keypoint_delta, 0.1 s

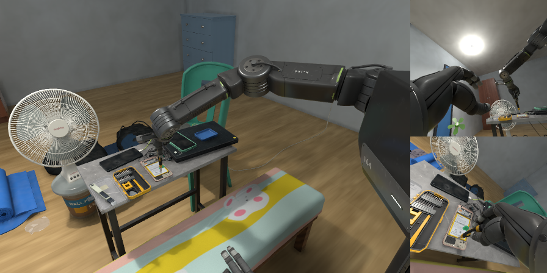R -162 495 737, 0 100 5, -36 -5 93, 6, tips 13 30 104, 20 48 105, 6 49 105, -8 36 46, -19 35 42. L 58 492 327, -43 19 88, 43 90 2, 41, tips 12 -13 105, 20 -66 106, 5 -66 105, -8 -34 55, -18 -33 50. Camera 602, 0 50 87, 100 0 0

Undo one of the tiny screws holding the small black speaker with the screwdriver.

R500503500498500506502500494t501512496i499494498m499493497r500499501l500500500 L500500500500500500500500500t500500500r500500500l500500499
